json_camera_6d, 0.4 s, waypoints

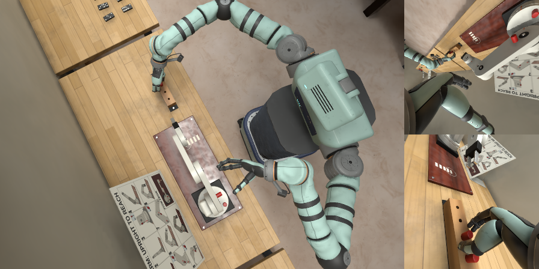R -180 -219 1243, 0 14 99, -37 92 -14, 32, tips 13 17 104, 18 62 105, 4 62 105. L 79 136 871, -88 47 -7, 39 62 -68, 81, tips 13 11 103, 18 -89 104, 3 -90 105. Base. Camera 2055, 0 -14 -99
{"right": {"position": [-0.180, -0.219, 1.243], "rotation": [0.930, 0.364, -0.049, -0.368, 0.920, -0.135], "gripper": 0.032, "thumb": [0.013, 0.017, 0.104], "index": [0.018, 0.062, 0.105], "middle": [0.004, 0.062, 0.105]}, "left": {"position": [0.079, 0.136, 0.871], "rotation": [0.276, 0.627, 0.728, 0.386, 0.621, -0.682], "gripper": 0.081, "thumb": [0.013, 0.011, 0.103], "index": [0.018, -0.089, 0.104], "middle": [0.003, -0.090, 0.105]}, "base": [0.000, 0.000, 0.000]}

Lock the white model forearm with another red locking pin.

{"right": {"position": [-0.180, -0.219, 1.243], "rotation": [0.930, 0.364, -0.049, -0.368, 0.920, -0.135], "gripper": 0.033, "thumb": [0.013, 0.017, 0.104], "index": [0.018, 0.061, 0.105], "middle": [0.004, 0.062, 0.105]}, "left": {"position": [0.080, 0.140, 0.869], "rotation": [0.249, 0.587, 0.770, 0.404, 0.660, -0.634], "gripper": 0.081, "thumb": [0.013, 0.011, 0.103], "index": [0.018, -0.089, 0.104], "middle": [0.003, -0.090, 0.105]}, "base": [0.000, 0.000, 0.000]}
